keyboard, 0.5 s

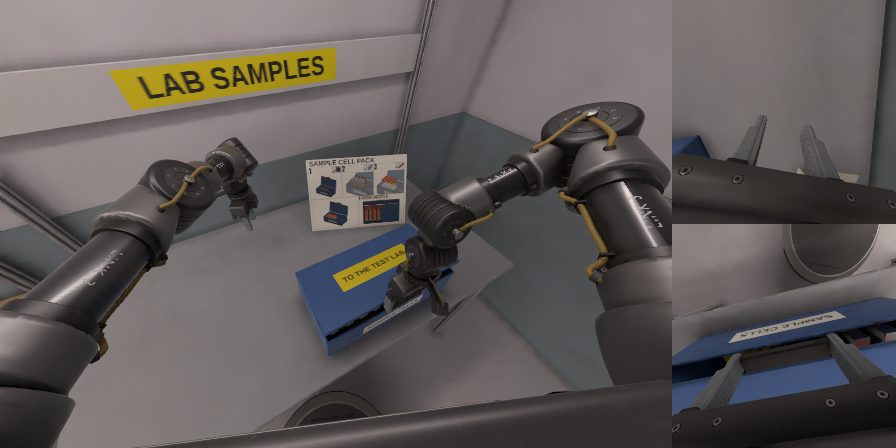R 180 562 261, -1 100 1, -88 0 -47, 100. L -302 573 544, 0 100 0, -8 0 100, 42. Base. Head -6 47. Camera 1546, 0 73 68, 100 0 0

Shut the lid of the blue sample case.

R> d3 f39 s6 x16
